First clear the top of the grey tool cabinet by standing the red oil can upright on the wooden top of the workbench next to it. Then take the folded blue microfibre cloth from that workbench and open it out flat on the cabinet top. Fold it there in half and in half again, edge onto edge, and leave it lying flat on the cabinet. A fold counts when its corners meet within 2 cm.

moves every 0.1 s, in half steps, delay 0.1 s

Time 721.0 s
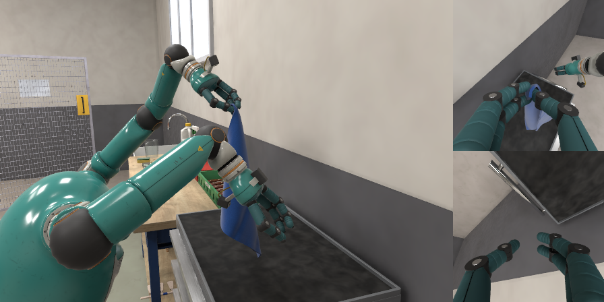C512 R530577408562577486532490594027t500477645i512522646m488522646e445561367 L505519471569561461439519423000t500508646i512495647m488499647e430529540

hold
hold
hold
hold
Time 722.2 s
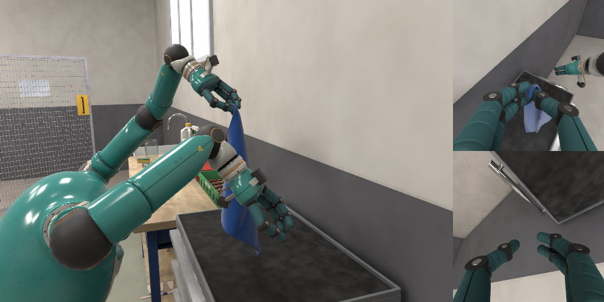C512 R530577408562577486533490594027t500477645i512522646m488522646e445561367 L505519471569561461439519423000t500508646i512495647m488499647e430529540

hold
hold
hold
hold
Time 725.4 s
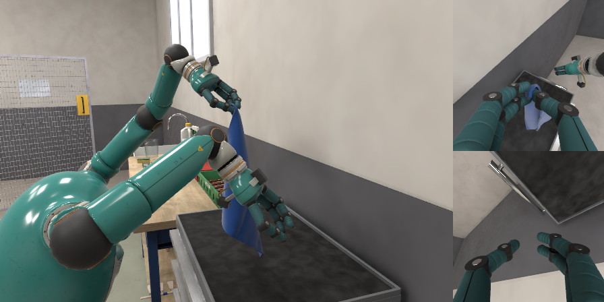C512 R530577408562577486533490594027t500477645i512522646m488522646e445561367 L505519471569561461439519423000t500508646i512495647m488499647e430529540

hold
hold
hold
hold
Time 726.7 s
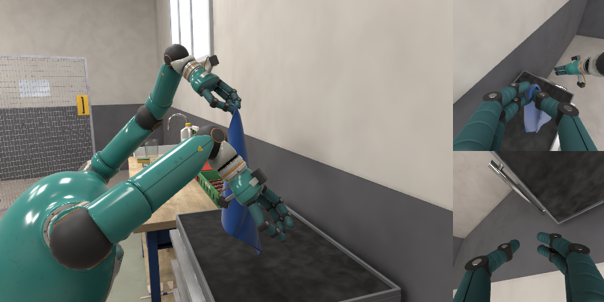C512 R530577408562577486533490594027t500477645i512522646m488522646e445561367 L505519471569561461439519423000t500508646i512495647m488499647e430529540

hold
hold
hold
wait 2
R486504515501496507500 L502530519507502504500
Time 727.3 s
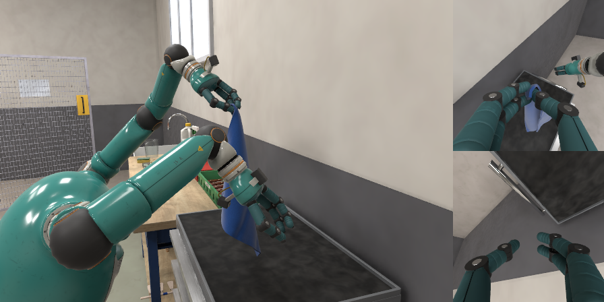C512 R530577408562577486533490594027t500477645i512522646m488522646e445561367 L505519471569561461439519423000t500508646i512495647m488499647e430529540

R472506533502494514500 L503562535513504506500
R469506540501492516500 L505576545513504509500
R469508540503492517500 L502576546515504510500
R468508538503492517500 L502576541516504508500
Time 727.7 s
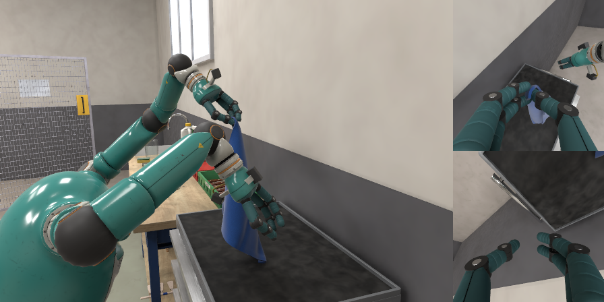C512 R524578415555583490529492595027t500477645i512522646m488522646e447560369 L505532478565568465436523426000t500508646i512495647m488499647e434535552

R468506538504492515500 L503574539516504508500
R468508538503492517500 L503574544515504510500
R470508539503492517500 L503576544515504510500
R469508540503494517500 L502576541516504508500
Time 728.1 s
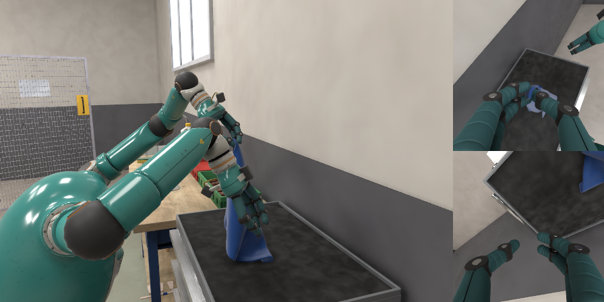C512 R516580424545589495524494597027t500477645i512522646m488522646e450559372 L505549488560575472433527431000t500508646i512495647m488499647e437541561

R468508538503494517500 L502576541516504508500
R468508538503492517500 L502574541515504510500
R470508539503492517500 L503576544515504510500
R470508539503492517500e513488515 L504574542514504507500
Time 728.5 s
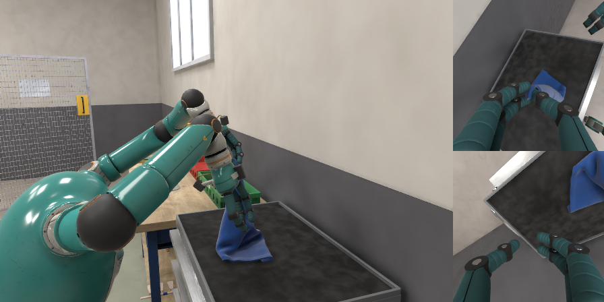C512 R509582432534594499519494598027t500477645i512522646m488522646e454557375 L506566497554582479429531437000t500508646i512495647m488499647e439548569

R471508535504492515500 L503568539514504507500
R482504522502496510500 L500542522
L499514506
L500500500502500501500
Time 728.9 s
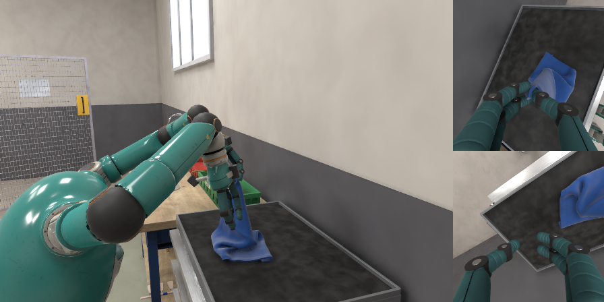C512 R504583438526597501516495599027t500477645i512522646m488522646e456555377 L506578504550585484426533441000t500508645i512495647m488499647e440552573

hold
hold
hold
hold
R498508526501502503500 L522512529502498505500
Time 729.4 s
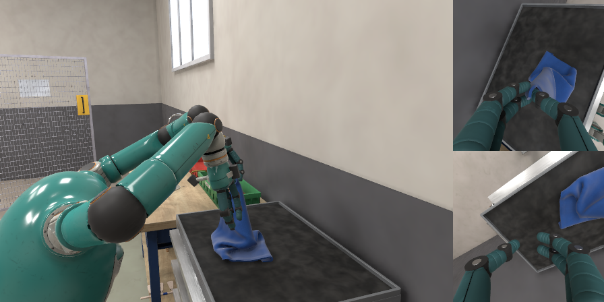C512 R504583438525597501516495599027t500477645i512522646m488522646e456555377 L506578504550585485426533441000t500508645i512495647m488499647e440551573

R499514551502504505500 L543526557506496510500
R502516563501504507500 L552534571508496511500
R502514563501504507500 L549530567506496510500
R499516560501506507500 L545530567507496508500
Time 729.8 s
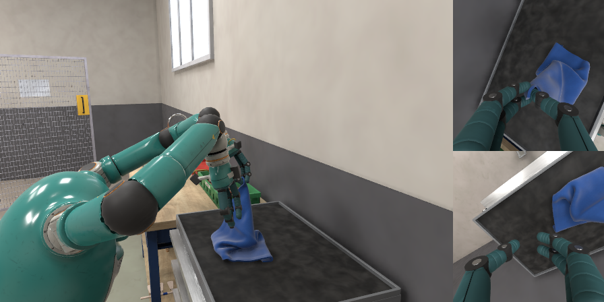C512 R504586447522598501518495598027t500477645i512522646m488522646e461554383 L513582514545589489426531441000t500508645i512495647m488499647e441554574

R499518560501506507500 L542532568509496509500
R499520560501504507500e529488546 L537536570509498509500
R499520560501504507500 L531538571506498510500
R499520560501504507500 L526540573504496509500
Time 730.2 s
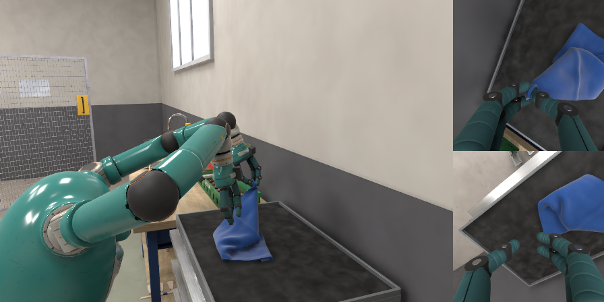C512 R503590462516599501523496597027t500477645i512522646m488522646e470551395 L523591531538592496425528441000t500508645i512495647m488499646e443559575

R500524558501504507500 L523542571504496506500
R500522558501506507500 L519544570504498506500
R498524557501506507500 L515546572504498506500
R498526557503504508500 L513548573505498507500
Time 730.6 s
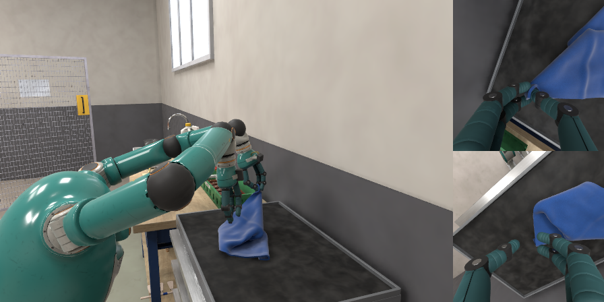C512 R503595475510600500527497596027t500477645i512522646m488522646e476552406 L528600547533595499424526440000t500508645i512496647m488499646e443565578

R500526558503504508500 L511548572504498509500
R501524556501506507500e517500551 L509546572503496508500
R500526558501506507500 L510548574503496508500
R498524557502504505500 L511548572504498506500
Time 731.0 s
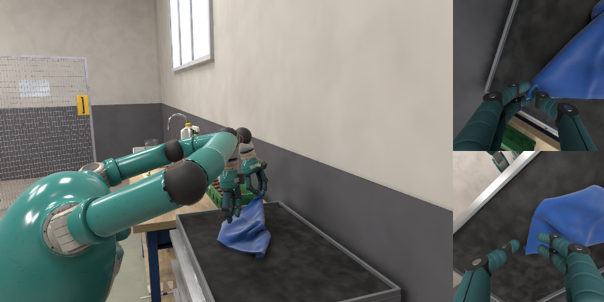C512 R503600486504600501530498595027t500477645i512522646m488522646e479553415 L530610561527596502424523439000t500508645i512496647m488499646e443569580

R498524553502504505500 L509546567504498506500
R500514531 L506526541
R499504511 L503508513502500501500
R498498499502500501500
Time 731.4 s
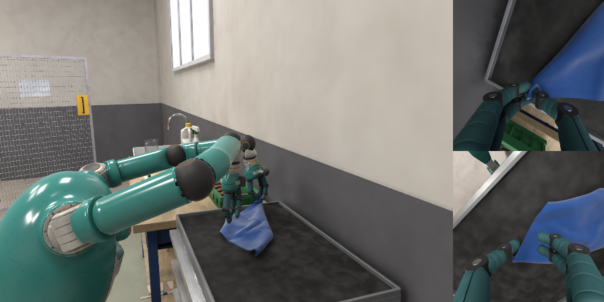C512 R503605497501600502533498594027t500477645i512522646m488522646e482554424 L531619575523597504424521438000t500508645i512496647m488499646e444573580

hold
hold
R502502501
hold
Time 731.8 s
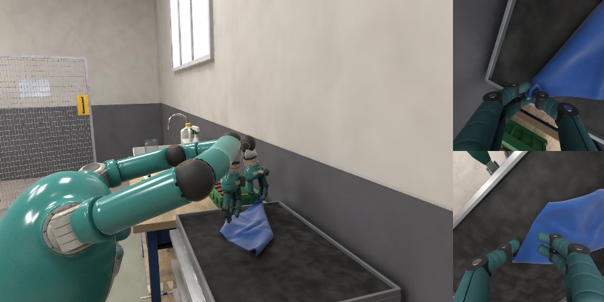C512 R503605497500600502533498594027t500477645i512522646m488522646e482555424 L531619575523597504424521438000t500508645i512496647m488499646e444573580

hold
hold
R486490460499500497500 L486466484499500493500
R473482420498500495500 L470432470501500485500
R465478404500500496500e467488405 L462416463500500482500
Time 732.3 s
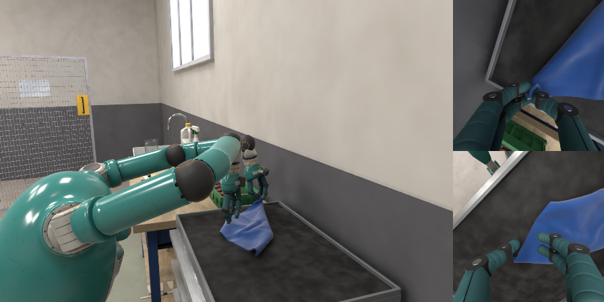C512 R501604491502600502533498594027t500477645i512522646m488522646e480554415 L530614572527596504425524438000t500508645i512496647m488499646e440569586

R466480407500500496500e461492407 L464420460498500481500
R469480409498500495500e457496412 L467420463498500481500
R472480412498500495500e455500420 L467422463500502482500e467458522
R476484428e462504437 L463424462500502482500
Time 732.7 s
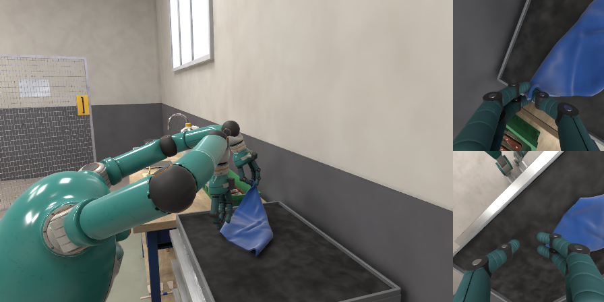C512 R494599471506600502533496594027t500477645i512522646m488522646e471553396 L522596564541591504429535438000t500508645i512496647m488499646e432561593

R481490448498500499500e471500459 L461424458500500482500
R492496476e486500479 L460430455497500483500
R498498495 L460436455497502483500
L455438455495502484500
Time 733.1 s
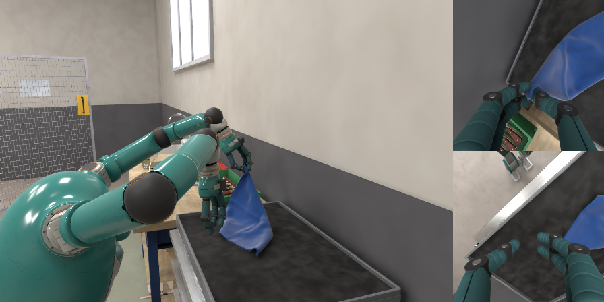C512 R491597461507600501533496594027t500477645i512522646m488522646e467553390 L514579554553585503434544439000t500508645i512496647m488499646e426554596

L451438451490504484500
L450442448487504485500
L449446446489504486500
L447450445489504486500
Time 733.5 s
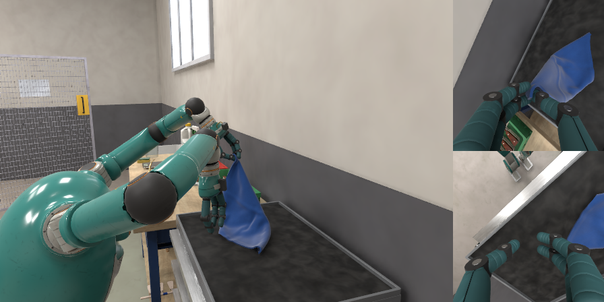C512 R491597461507600501533497594027t500477645i512522646m488522646e467553390 L504567544562578497438547437000t500507645i512496647m488499647e422550598

L446450442487504485500
L445452444487504485500
L443452443490504484500
L442452442490504484500
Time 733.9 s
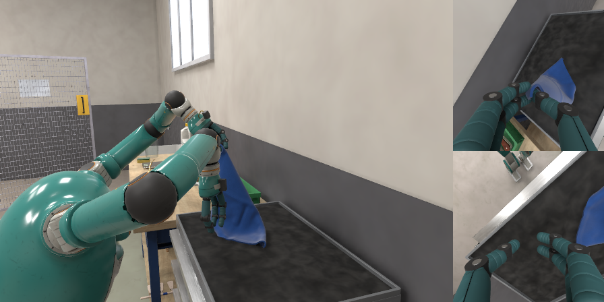C512 R491597462507600501533497594027t500477645i512522646m488522646e467553390 L491555530572568488443549434000t500507645i512496647m488499647e418544598

L447456445489504486500
L468472466
hold
hold
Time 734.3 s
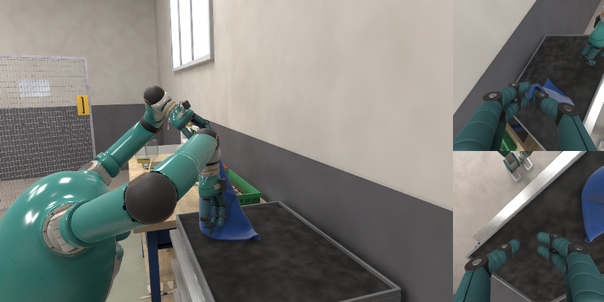C512 R491597461507600501533497594027t500477645i512522646m488522646e467553390 L482547521577562483445550433000t500507645i512496647m488499647e417541596

L502500501498500499500
hold
hold
hold
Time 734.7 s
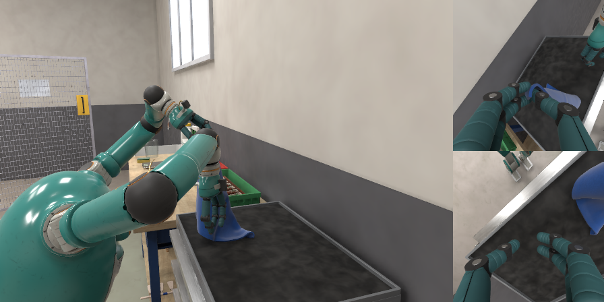C512 R491597462507600501533497594027t500477645i512522646m488522646e467553390 L482547521577561483445550432000t500507645i512496647m488499647e417541596

hold
hold
hold
hold
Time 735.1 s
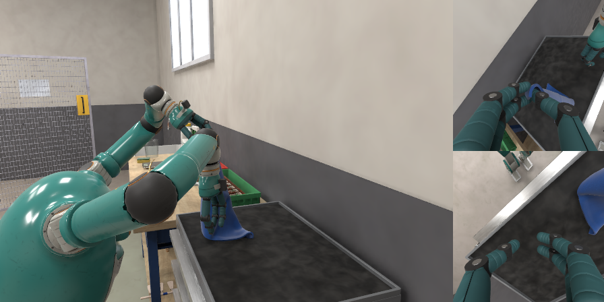C512 R491597462507600501533497594027t500477645i512522646m488522646e467553390 L482547521577561483445550432000t500507645i512496647m488499647e417541596

hold
hold
hold
hold
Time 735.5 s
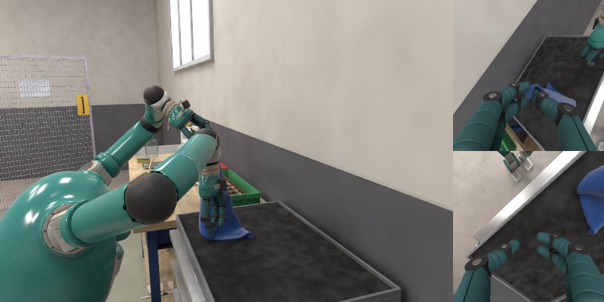C512 R491597462507600501533497594027t500477645i512522646m488522646e467553390 L482547521577561483445550432000t500507645i512496647m488499647e417541596

hold
hold
hold
hold
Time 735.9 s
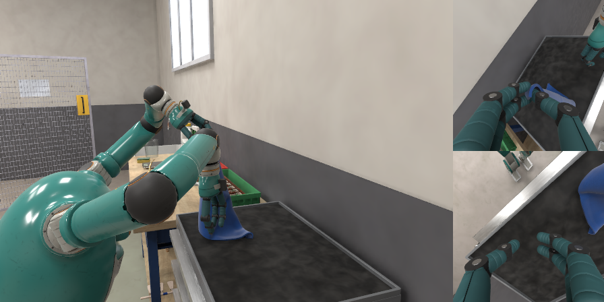C512 R491597462507600501533497594027t500477645i512522646m488522646e467553390 L482547521577561483445550432000t500507645i512496647m488499647e417541596

hold
hold
hold
hold
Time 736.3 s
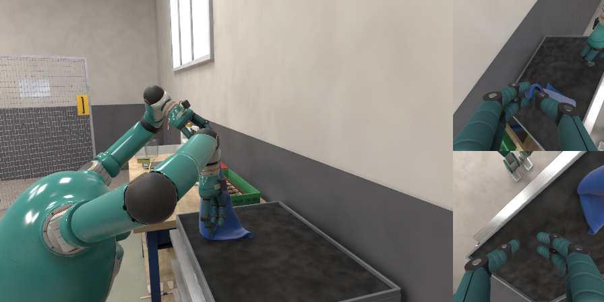C512 R491597462507600501533497594027t500477645i512522646m488522646e467553390 L482547521577561483445550432000t500507645i512496647m488499647e417541596

hold
hold
hold
hold
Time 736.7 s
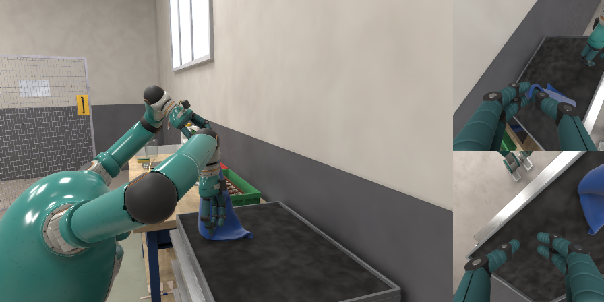C512 R491597462507600501533497594027t500477645i512522646m488522646e467553390 L482547521577561483445550432000t500507645i512496647m488499647e417541596

hold
hold
hold
hold
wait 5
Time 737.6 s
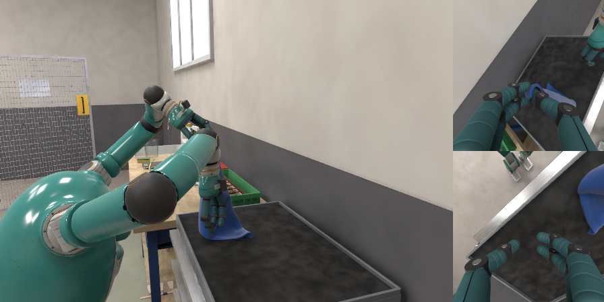C512 R491597462507600501533497594027t500477645i512522646m488522646e467553390 L482547521577561483445550432000t500507645i512496647m488499647e417541596

L519508534508498502500
L540516567513494504500
L549522582515492505500
L547522581516494504500
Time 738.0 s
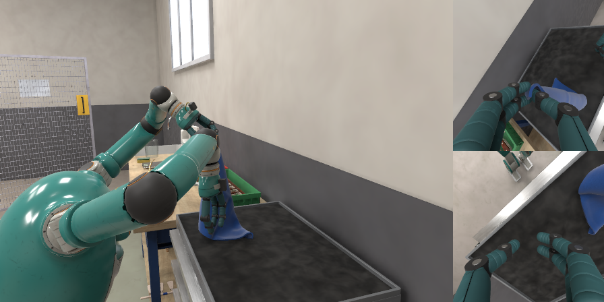C512 R491597462507600501533497594027t500477645i512522646m488522646e467553390 L489550533576564491446554435000t500507645i512496647m488499647e416544599

L545522576516494504500e489512517
L544528573516492504500
L541534570515492505500
R501500503 L542542568513494511500
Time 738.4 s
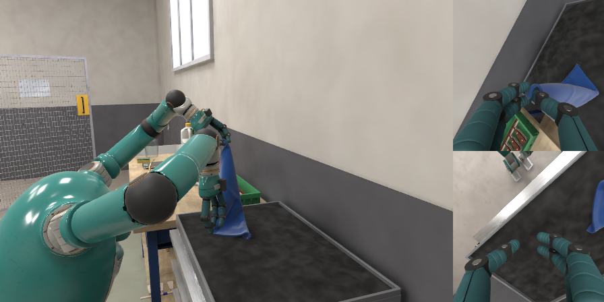C512 R491597462507600501533497594027t500477645i512522646m488522646e467553390 L499556549574568502448559439000t500507645i512496647m488499647e415548602

R498502517500502500500 L541548565507496517500
R496504536 L538554559504498524500
R493506555501504503500 L538562554502498528500
R494508566501506503500 L537568552502498528500
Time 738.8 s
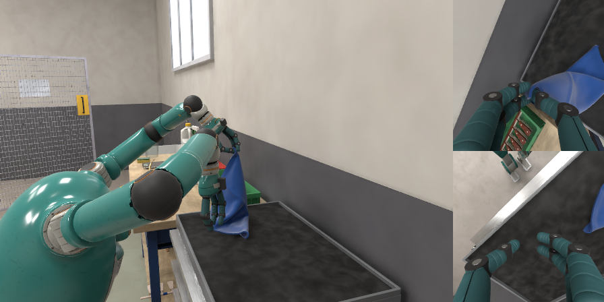C512 R490598469506600501535497594027t500477645i512522646m488522646e471552396 L507569563561579506439552440000t500507645i512496647m488499646e419552603

R493510568501504503500 L536570549502498528500
R492508570501504503500e525490562 L533572546502498528500
R492508570501504503500e521488562 L532574543501498525500
R492508570501504503500e519490565 L531576540501500525500
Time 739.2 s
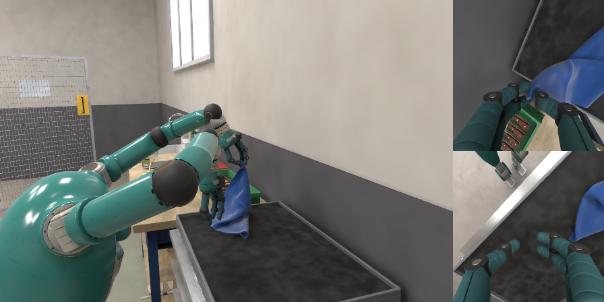C512 R488600484504600501538497592027t500477645i512522646m488522646e476550410 L515585573544590508431539439000t500507645i512496647m488499646e426558599

R490508569501506503500e518496563 L529576537500500522500
R491508567501506503500e514494563 L529574532497498519500
R493508568501504503500 L526576529497500519500
R492508570501504503500 L525578526497500519500
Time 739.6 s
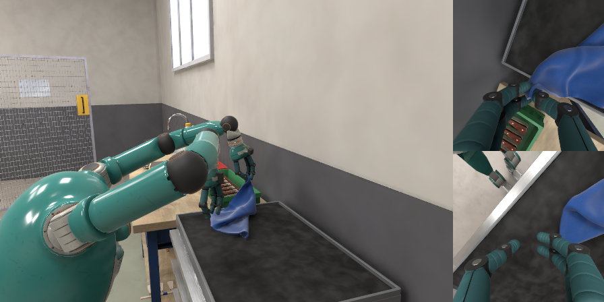C512 R486601499502600501542498591027t500477645i512522646m488522646e479549424 L520602581528596506425526439000t500507645i512496646m488499646e433565594

R492508570501504503500 L525580526497500519500
R493508564501504503500 L522572522496500516500
R494504539502502501500 L513544513499500511500
L504514504
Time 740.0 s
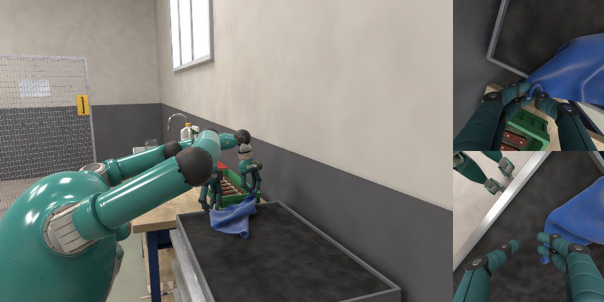C512 R485603512500600501544499590027t500477645i512522646m488522646e481550437 L525617586516599504423515438000t500507645i512496646m488499646e441572585

hold
hold
hold
R500508527502516501500t500496500i500505500m500505500
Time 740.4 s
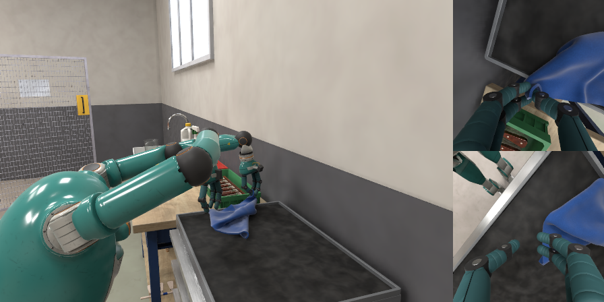C512 R484603512501600502544498590027t500477645i512522646m488522646e481550436 L525617586516599505423516438000t500507645i512496646m488499646e441572585

R497512550504530502500t500491500i500509500m500509500
R497514561505534503500e497500552
R497512561505534503500i500506500m500506500e493498550
R495512560505534503500e492500547
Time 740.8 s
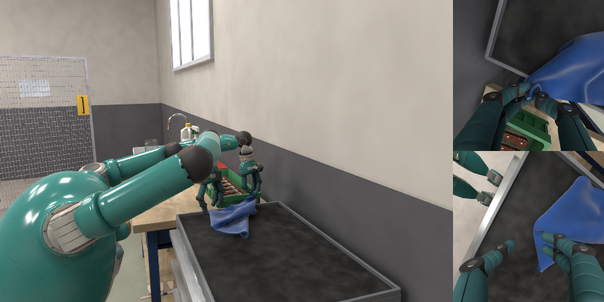C512 R484605524499600505564497576044t500469645i512530646m488530646e480550447 L525617586517599505423516438000t500507645i512496646m488499646e441571585

R495514560505534503500
R497510561506534501500
R497516561504534502500
R497514559504534502500
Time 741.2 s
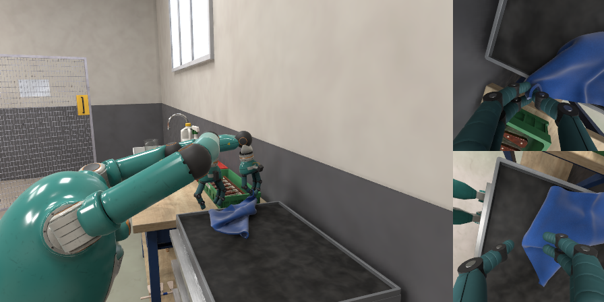C512 R483609538499600508582496557046t500468645i512531646m488531646e478552458 L525617586516599505423516438000t500507645i512496646m488499646e441572585

R496512558506534501500
R496512558506532501500
R495512560505532503500e480508548
R495514560505534503500e477506551
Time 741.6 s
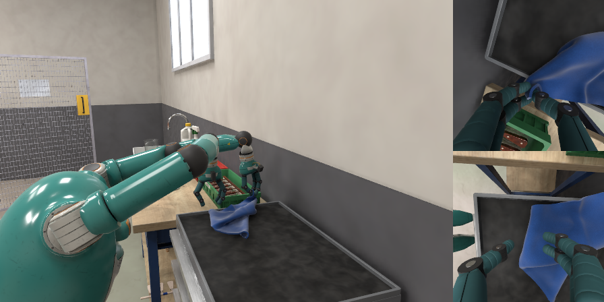C512 R482611551500599512594496534046t500468645i512531646m488531646e474554469 L525617585516599505423516438000t500507645i512496646m488499646e441571585

R497512556504532500500
R497508534502520501500
hold
R500500500503500499500
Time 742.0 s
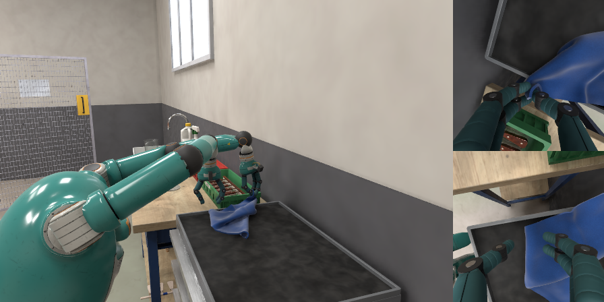C512 R481613559501599513598497519046t500468645i512531646m488531646e471555476 L525617586517599505423516438000t500507645i512496646m488499646e441572585

hold
hold
R501518503498500499500t500504500i500496500m500496500
R500536504496500500500t500505500i500495500m500495500
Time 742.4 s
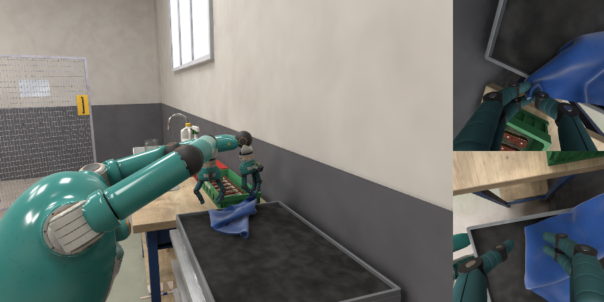C512 R481614559501599514598496519045t500469645i512531646m488531646e471556476 L525617586517599505423516438000t500507645i512496646m488499646e441572585

R499544506494500499500t500505500
R499542506t500501500i500499500m500499500
R498536504498500499500t500507498i500495499m500495499
R500528500t500502500i500497500m500497500
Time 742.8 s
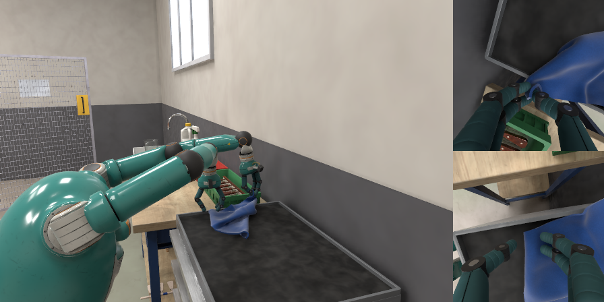C512 R481623560502599511598496519036t500473645i512526646m488526646e471560479 L525617586516599505423516438000t500507645i512496646m488499646e441572585

R500516500t500507498i500495499m500495499
Rt500499501i500500501m500500501
hold
Rm500501501
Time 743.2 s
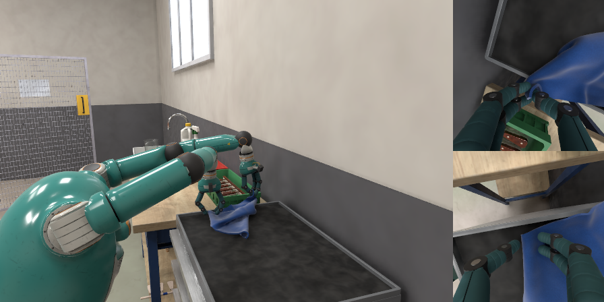C512 R481625560502599511598496519030t500476645i512524647m488524646e472561479 L525617585517599505423516438000t500507645i512496646m488499646e441572585

R500502500t500503500i500496500m500497500
Rt500505500i500494500m500495500
hold
Rt500504500i500495500m500495500
Rt500504500i500494500m500496500
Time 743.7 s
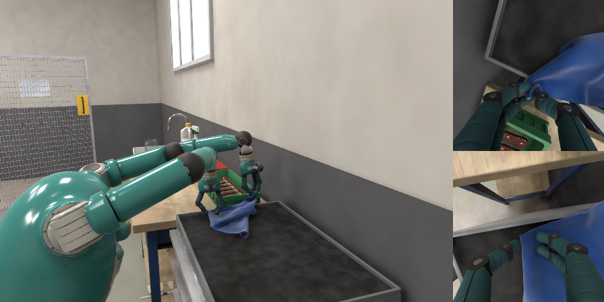C512 R481625560502599511598496519022t500480645i512519647m488520646e472561479 L525617586516599505423516438000t500507645i512496646m488499646e441572585

Rt500504500i500494500m500496500
Rt500504500i500494499m500496500
Rt500504500i500494499m500496500
Rt500504500i500494499m500496500
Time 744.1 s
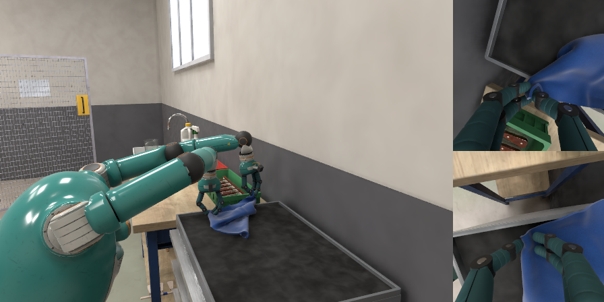C512 R481625560502599511598496519014t500484645i512514647m488517646e472561479 L525617585516599505423516438000t500507645i512496646m488499646e441572585

Rt500504500i500495500m500496500
Rt500505500i500496500m500496500
Rt500505500i500495500m500496500
Rt500505500i500495500m500496501
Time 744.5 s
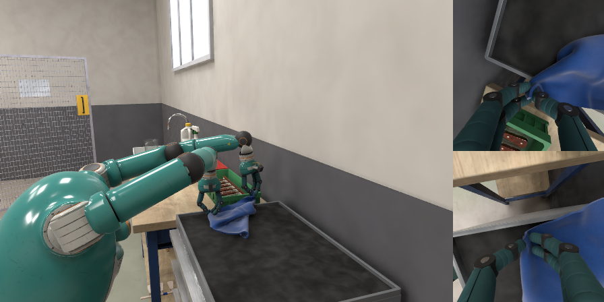C512 R481625560502599511598496519005t500489646i512509647m488512646e472561479 L525617585516599505423516438000t500507645i512496646m488499646e441572585

Rt500506500i500494500
Rt500507499i500493499m500495500
Rt500502499i500492499m500494500
Ri500496498m500496499
Rt500513494i500489495m500492496
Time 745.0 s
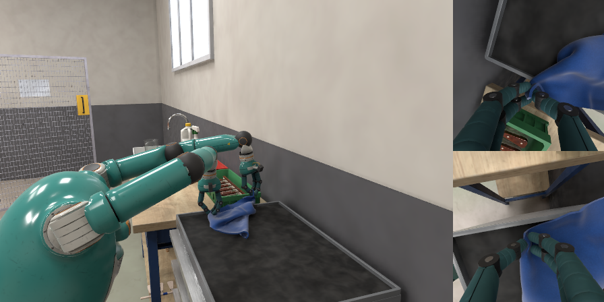C512 R481625560502599511598496519002t500489647i512507649m488510648e472561479 L525617585516599505423516438000t500507645i512496646m488499646e441572585

Rt500523489i500484491m500486493
Rt500529485i500478489m500482491
Rt500527485
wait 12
R505470494505496494500e499470484 L504476497505500494500
